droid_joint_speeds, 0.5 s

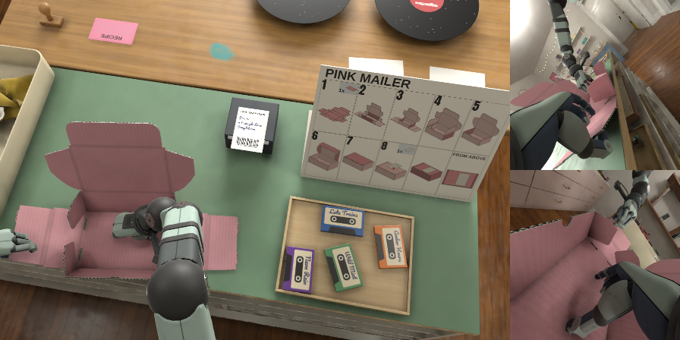R joints 125 -11 4 87 -41 -19 -53, 503 17 12, 0 1 -100, 9 100 1, 56, tips 14 -8 103, 13 84 105, 5 37 62, -8 34 55. L joints 131 63 23 101 4 -46 -109, 457 245 43, 7 -35 -94, -18 92 -35, 18, tips 14 -18 91, 14 -61 92, 5 -36 62, -8 -34 56. Torso joints 619. Base. Camera 224 -263 1100, 38 0 -92, 1 -100 1

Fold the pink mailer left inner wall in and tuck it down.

[0.00, 0.00, 0.00, 0.00, 0.00, 0.00, 0.00, 0.49, 0.000, 0.000, 0.000, 0.001, 0.005, -0.001, 0.000, 0.000, 0.000, 0.000, 0.000, 0.000, -0.02, -0.35, 0.16, -0.20, 0.03, -0.17, 0.16, 0.77, 0.000, 0.000, 0.000, 0.000, 0.000, 0.000, 0.000, 0.000, 0.000, 0.000, 0.000, 0.000, 0.000, 0.000, 0.000, 0.000]
